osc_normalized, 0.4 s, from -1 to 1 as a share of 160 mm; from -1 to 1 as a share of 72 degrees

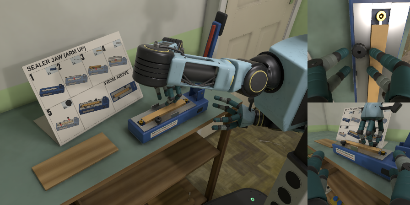R 206 196 92, 56 83 -2, 83 -56 1, 112, tips 19 -66 131, 19 66 131, -19 66 131, -19 -66 131. L 356 327 86, 0 0 -100, -97 -24 0, 33, tips 19 25 131, 19 -25 131, -19 -23 131, -19 23 130. Base. Camera -430 750 757, 71 -33 -62, -39 -92 4

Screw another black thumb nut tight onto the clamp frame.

[0.000, 0.000, 0.000, 0.000, 0.000, 0.000, -1.00, 0.000, 0.000, 0.000, 0.000, 0.000, 0.000, 0.000, 0.000, 0.000, 0.000, 0.000, 0.000, -0.062, -0.041, 0.004, -0.001, 0.000, 0.497, 0.41, 0.000, 0.000, 0.000, 0.000, 0.000, 0.000, 0.000, 0.000, 0.000, 0.000, 0.000, 0.000, 0.000, 0.000, 0.000]
